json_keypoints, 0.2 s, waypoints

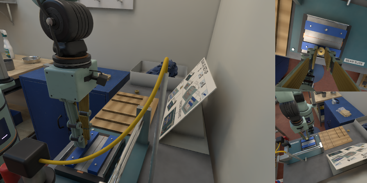R 638 -39 77, 0 -1 -100, 10 -100 1, 25. Camera 899 -373 439, -23 87 -44, 96 28 5
{"arm": {"points": [637.5, -37.9, 197.0, 635.3, -16.3, 76.9, 639.7, -60.9, 77.2]}}

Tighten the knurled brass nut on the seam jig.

{"arm": {"points": [637.0, -37.3, 198.1, 636.2, -27.7, 78.1, 638.1, -47.6, 78.1]}}
